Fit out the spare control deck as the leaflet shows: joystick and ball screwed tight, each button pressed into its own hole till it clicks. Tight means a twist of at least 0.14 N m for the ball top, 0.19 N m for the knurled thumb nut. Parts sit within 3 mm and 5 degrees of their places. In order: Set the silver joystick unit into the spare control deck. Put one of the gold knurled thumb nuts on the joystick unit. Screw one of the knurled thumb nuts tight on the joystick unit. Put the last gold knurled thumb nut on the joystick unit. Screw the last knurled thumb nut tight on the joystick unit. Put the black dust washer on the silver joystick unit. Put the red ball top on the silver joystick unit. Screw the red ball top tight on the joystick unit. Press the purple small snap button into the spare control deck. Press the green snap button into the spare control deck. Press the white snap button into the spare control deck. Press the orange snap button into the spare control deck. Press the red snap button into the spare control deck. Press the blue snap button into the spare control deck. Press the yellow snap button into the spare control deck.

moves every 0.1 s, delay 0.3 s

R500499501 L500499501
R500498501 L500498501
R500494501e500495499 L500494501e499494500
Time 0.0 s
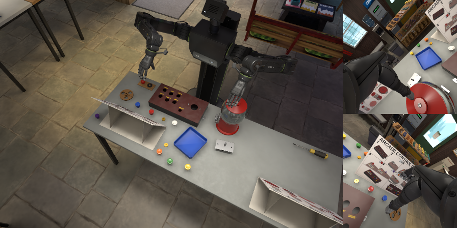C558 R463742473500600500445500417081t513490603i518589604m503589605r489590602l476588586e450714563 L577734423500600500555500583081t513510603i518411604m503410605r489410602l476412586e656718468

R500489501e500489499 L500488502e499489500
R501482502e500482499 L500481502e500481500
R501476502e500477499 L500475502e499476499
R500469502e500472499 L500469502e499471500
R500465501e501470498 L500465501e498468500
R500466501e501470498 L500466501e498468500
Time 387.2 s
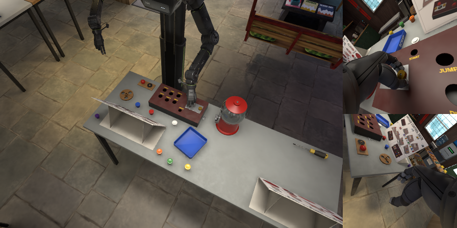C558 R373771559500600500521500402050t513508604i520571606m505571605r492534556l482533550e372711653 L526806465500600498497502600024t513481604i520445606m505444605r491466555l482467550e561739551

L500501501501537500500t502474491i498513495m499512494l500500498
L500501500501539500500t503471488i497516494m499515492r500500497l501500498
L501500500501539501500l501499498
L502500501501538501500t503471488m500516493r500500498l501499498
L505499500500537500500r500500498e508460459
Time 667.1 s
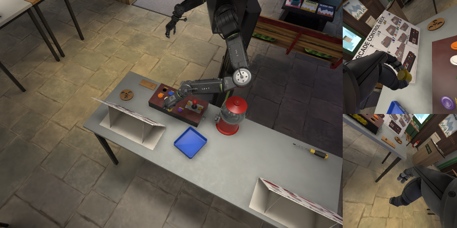C558 R495787624500600499426499433050t513508605i520570606m505571605r492533556l482533550e577722667 L493780442497600498598503521028t513483604i520443605m506442605r491465547l482465543e586708436

hold
hold
hold
hold
hold
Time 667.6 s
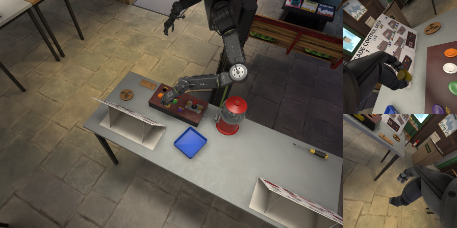C558 R492787629500600500426500433050t513508605i520570606m505571605r492533556l482533550e574722673 L491780447497600499598503521028t513483604i520443605m506442605r491465547l482465543e583708442

hold
hold
L500502508500502500500
L499505519500504500500
L498508534500508500500
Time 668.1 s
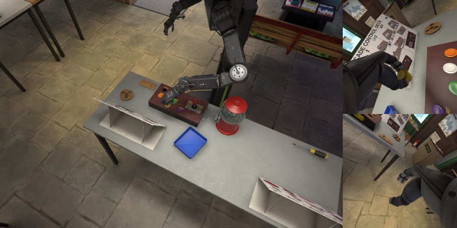C558 R492787630500600500426500433050t513508605i520570606m505571605r492533556l482533550e574722673 L490780447497600499598503521028t513483604i520443605m506442605r491465547l482465543e583708442

L497511547500511500500
L495514558500514501500
L494517566501516501500
L494519570501517501500
L494520571501517500500
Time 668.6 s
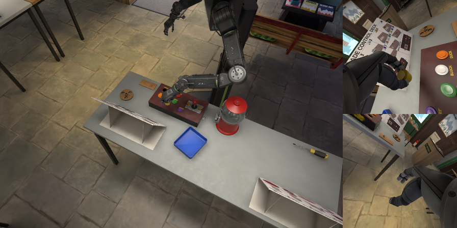C558 R492787629500600500426500433050t513508605i520570606m505571605r492533556l482533550e574722673 L490782455497600499599503515028t513483604i520443605m506442605r491465547l482465543e582712444

L494520568501517500500
L493521562501515500500
L494521552501513501500
L496521541501511501500
L498519528500509500500
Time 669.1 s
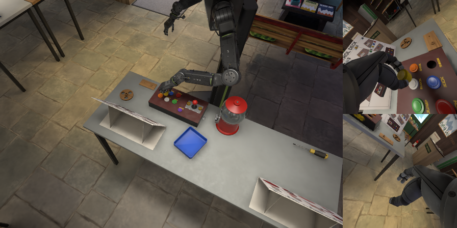C558 R492787629500600500426500433050t513508605i520570606m505571605r492533556l482533550e574722673 L487790480497600499600503494028t513483604i520443605m506442605r491465547l482465543e578724451

L500517517500506500500
L500512508500504500500
L500508503
hold
hold
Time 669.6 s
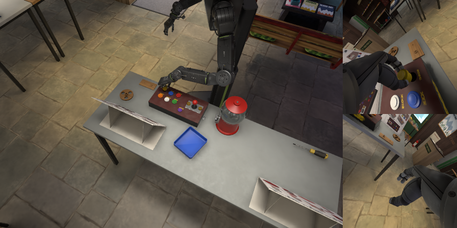C558 R492787630500600500426500433050t513508605i520570606m505571605r492533556l482533550e574722673 L485798496497600500598503480028t513483604i520443605m506442605r491465547l482465543e573732458

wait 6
L502500500
hold
hold
hold
L500502500t502488498m499507498r500499499
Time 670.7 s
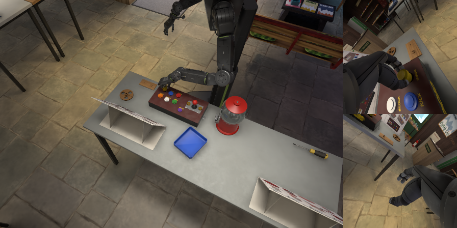C558 R492787630500600500426500433050t513508605i520570606m505571605r492533556l482533550e574722673 L485800497497600500597503478028t513483604i520443605m506442605r491465547l482465543e572733459

L499504501
L499505501
L500505501
L501506501
L501508500
L501510500t499487498
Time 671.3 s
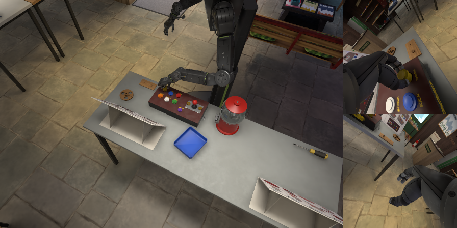C558 R492787630500600500426500433050t513508605i520570606m505571605r492533556l482533550e574722673 L485801497497600501597503478028t514483604i520443605m505442605r491464547l482465543e572733459

L501512500
L501510500
L501508500t500491498i500505499m500505498
L501505500t500497500i500502500m500502500
L501504500t500501500i500499500m500499500
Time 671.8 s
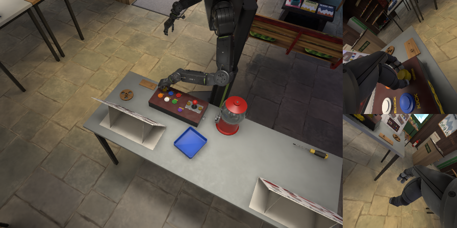C558 R492787630500600500426500433050t513508605i520570606m505571605r492533556l482533550e574722673 L484804497496600501597504478028t513483605i520443605m505442605r491464547l482465543e571734461

Lt500501500m500499500
L502501499t500502500i500498500m500498500
L502498499t500503500i500498500m500498500
L502495499t500507500i500493500m500493500r500501501l500500501
L502491499t500508500i500492500m500493500l501502502
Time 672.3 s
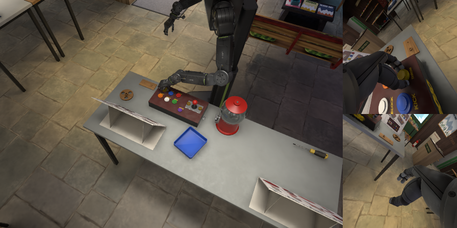C558 R492787630500600500426500433050t513508605i520570606m505571605r492533556l482533550e574722673 L484806497496600501597504478031t513484605i520441605m505440606r491464547l482465543e571735462

L502488499t499495500i500504500m501505500r500502509l501502507
L501488499t499493500i500506500m501506500
L501490499
Lt500494500i500506500m500507500
Lt500495500i500506500
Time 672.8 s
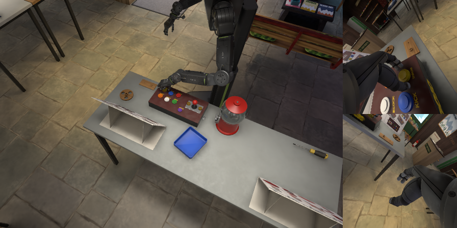C558 R492787630500600500426500433050t513508605i520570606m505571605r492533556l482533550e574722673 L485804497497600500597503478042t513489605i520435606m505435606r492465550l482467546e572734461

Lt500495500i500506500m500507500
Lt500494499i500506499m500507499
Lt500494499i500506499m500507499
Lt500495500i500506500m500506500
Lm500505500
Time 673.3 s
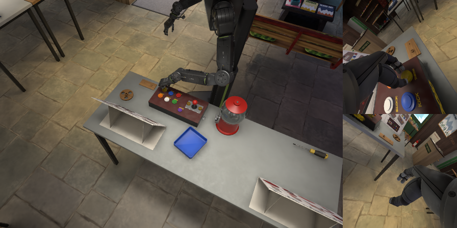C558 R492787630500600500426500433050t513508605i520570606m505571605r492533556l482533550e574722673 L485802497497600501597504478020t512479605i520446606m506446606r491466556l482467550e572733460

Lt500496500i500504500m500505500
Lt500495500i500506500m500504500
Lt500495500
L501501500t500495500
L501502500t500495500
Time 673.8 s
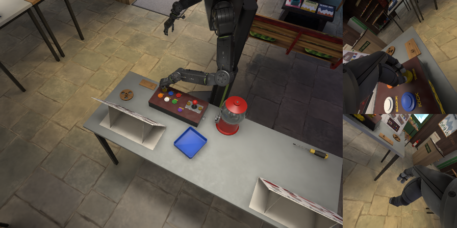C558 R492787630500600500426500433050t513508605i520570606m505571605r492533556l482533550e574722673 L485802497497600501597504478005t513472605i520454605m506455606r491466556l482467550e572733460

L500503500t500498499m500501499
L500504500t501494498i499503499m499503498r500500499l500500499
L500505500t501490496i498505498m499505497r500500497l500500498
L500506500t502485494i497507497m499507496
L501506500r500500498l501500498
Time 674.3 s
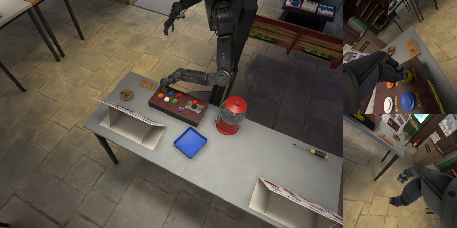C558 R492787630500600500426500433050t513508605i520570606m505571605r492533556l482533550e574722673 L485803497497600500597504478000t513466605i521458606m506458606r491466556l482467550e572734460

L501506500r500500498l501500498
L500506500t502487495r500500498
Lr500500498l500500498
Lr500500498l500500498
Lr500500498
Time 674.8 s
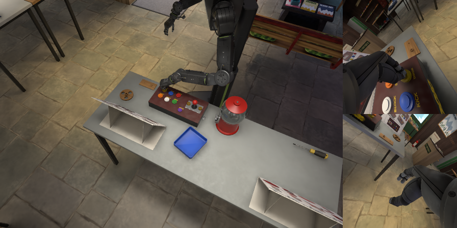C558 R493787630500600500426499433050t513508605i520570606m505571605r492533556l482533550e574722673 L485804497496600500597504478000t512464603i519459605m505460604r492466552l483467547e571734461

Lr500500498l500499498
Lr500499498
hold
Lr500499499l500499499
Lr500499499
L500502500
L500496499r500499499
L500488499
L502478498
L506469494500498500500
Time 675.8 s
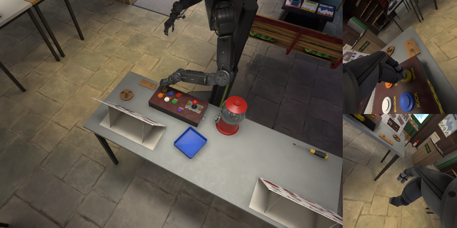C558 R493787630500600500426499433050t513508605i520570606m505571605r492533556l482533550e574722673 L485804497496600500597504478000t512464603i519459605m505460604r492465547l482465543e571734461

L512466486500495500500t502488495
L520467475500493500500t501494498i500502499m500501499r500501501l500500501
L528470464500491500500t500501500i501495501m500496500r500501503l500501503
L536474453500489499500t500510501i501489500m500488501r500501505l500501504
L541477447500488499500t500505501i501494501m500495501
